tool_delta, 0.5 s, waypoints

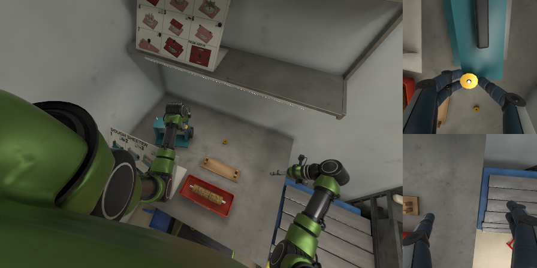R 427 805 261, 8 98 16, 96 -3 -27, 126, tips 0 -75 146, 12 74 147, -12 74 147. L -97 810 574, 0 100 0, 31 -1 95, 26, tips 0 23 146, 12 -20 147, -12 -20 147. Base. Head 26 57. Camera 1834, 0 84 54, 100 0 0

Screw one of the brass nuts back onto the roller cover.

R500500500 L500500500501500505481t500481493i500513495m500513496 B500500500 E499500
